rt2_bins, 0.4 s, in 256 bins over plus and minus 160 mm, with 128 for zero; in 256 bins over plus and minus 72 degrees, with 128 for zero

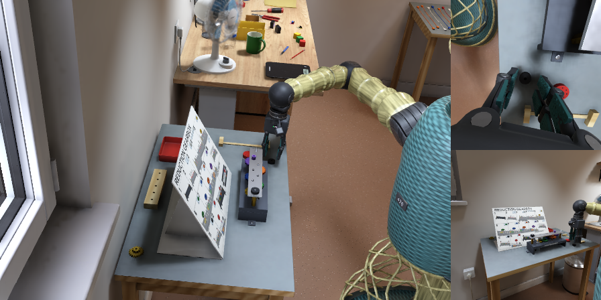R 448 -459 56, 1 0 -100, 89 -46 1, 39. Camera 1021 1069 1123, -21 -81 -55, -98 21 7

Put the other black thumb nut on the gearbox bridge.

0 128 128 113 128 128 128 166
